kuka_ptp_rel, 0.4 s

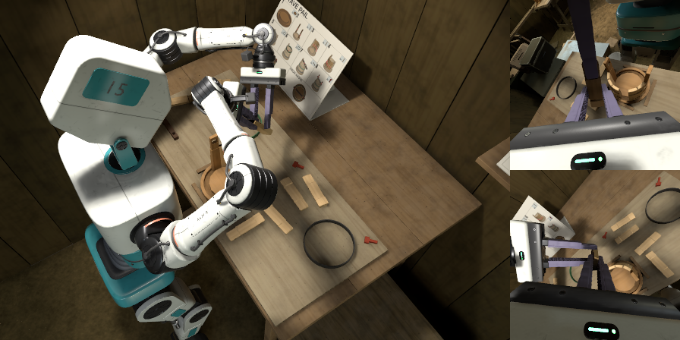R joints 141 18 -103 108 -74 75 137, 440 -8 312, 53 6 -84, -63 -63 -44, 11. L joints 105 19 -92 57 -34 95 -105, 475 2 274, -41 -57 -71, -57 77 -29, 32. Torso joints 380. Base. Camera 2 -705 1299, 30 47 -83, 84 -54 0

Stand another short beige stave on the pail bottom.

R: GRIP(0.0)
L: PTP_REL {A1 0.04, A2 -0.05, A3 0.00, A4 0.05, A5 0.01, A6 -0.07, A7 0.13}
L: GRIP(48.3)
